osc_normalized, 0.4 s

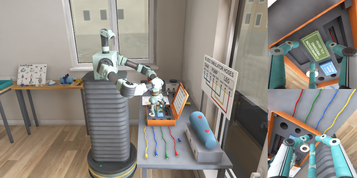R 446 -304 139, 0 0 -100, -100 -1 0, 21, tips 0 -18 147, 16 9 147, -16 10 147. L 488 -82 68, 0 0 -100, 100 2 0, 86, tips 0 51 147, 44 -26 146, -44 -25 146. Base. Camera 360 -1591 828, -6 93 -35, 100 5 -3

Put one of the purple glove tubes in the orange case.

[0.000, 0.000, 0.000, 0.000, 0.000, 0.000, 0.71, 0.000, 0.000, 0.000, 0.000, 0.000, 0.000, 0.000, 0.000, 0.000, -0.004, 0.181, 0.219, 0.000, 0.000, 0.000, -0.22, 0.000, 0.000, 0.000, 0.000, 0.000, 0.000, 0.000, 0.000, 0.000, 0.000, 0.000, 0.000]
